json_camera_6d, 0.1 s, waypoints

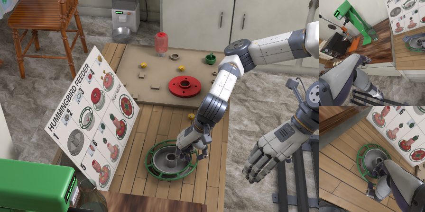R 113 174 1421, 30 74 60, -94 14 30, 11, tips 18 28 108, 18 62 108, 7 45 63, -10 43 56, -22 42 51. L 268 146 1087, 0 75 66, 94 -23 26, 96, tips 15 12 123, 21 -106 124, 4 -106 125, -13 -107 122, -28 -104 102. Base. Camera 1099, 0 -75 -66
{"right": {"position": [0.113, 0.174, 1.421], "rotation": [-0.141, 0.654, -0.743, -0.944, 0.137, 0.299], "gripper": 0.011, "thumb": [0.018, 0.028, 0.108], "index": [0.018, 0.062, 0.108], "middle": [0.007, 0.045, 0.063], "ring": [-0.010, 0.043, 0.056], "little": [-0.022, 0.042, 0.051]}, "left": {"position": [0.268, 0.146, 1.087], "rotation": [-0.347, -0.619, 0.705, 0.938, -0.229, 0.261], "gripper": 0.096, "thumb": [0.015, 0.012, 0.123], "index": [0.021, -0.106, 0.124], "middle": [0.004, -0.106, 0.125], "ring": [-0.013, -0.107, 0.122], "little": [-0.028, -0.104, 0.102]}, "base": [0.000, 0.000, 0.000]}

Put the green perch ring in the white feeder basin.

{"right": {"position": [0.113, 0.179, 1.425], "rotation": [-0.141, 0.654, -0.743, -0.944, 0.136, 0.299], "gripper": 0.000, "thumb": [0.018, 0.035, 0.104], "index": [0.020, 0.053, 0.104], "middle": [0.007, 0.044, 0.063], "ring": [-0.010, 0.041, 0.057], "little": [-0.022, 0.042, 0.051]}, "left": {"position": [0.268, 0.146, 1.088], "rotation": [-0.347, -0.619, 0.705, 0.938, -0.229, 0.261], "gripper": 0.096, "thumb": [0.015, 0.012, 0.123], "index": [0.021, -0.106, 0.124], "middle": [0.004, -0.106, 0.125], "ring": [-0.013, -0.107, 0.122], "little": [-0.028, -0.104, 0.102]}, "base": [0.000, 0.000, 0.000]}
